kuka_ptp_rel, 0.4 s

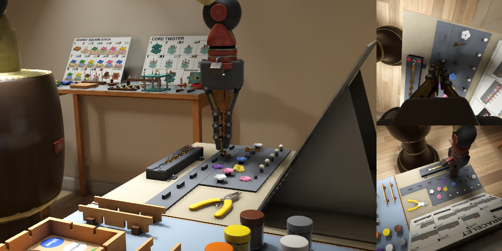R joints 9 29 34 83 0 34 -94, 622 -92 47, 0 0 -100, 100 -8 0, 1. Torso joints 255. Camera 636 -1063 287, -9 97 -21, 100 9 -2

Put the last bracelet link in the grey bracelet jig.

PTP_REL {A1 1.86, A2 -3.52, A3 0.40, A4 2.97, A5 -0.07, A6 -0.13, A7 26.24}
GRIP(0.0)
